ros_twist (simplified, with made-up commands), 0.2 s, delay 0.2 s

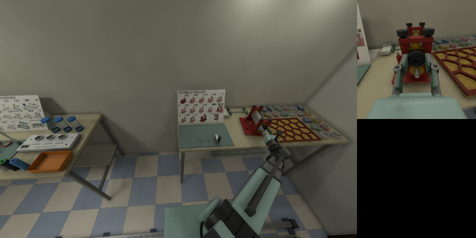R 596 -525 112, 98 -19 -2, -19 -98 0, 39. Base. Camera 37 165 791, 72 -5 -69, -6 -100 0

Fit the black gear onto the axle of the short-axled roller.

twist: {linear: {x: 0.008, y: -0.006, z: 0.000}, angular: {x: 0.00, y: 0.00, z: 0.00}}
gripper: {position: 0.028}
cmd_vel: {linear: {x: 0.000, y: 0.000}, angular: {z: 0.00}}
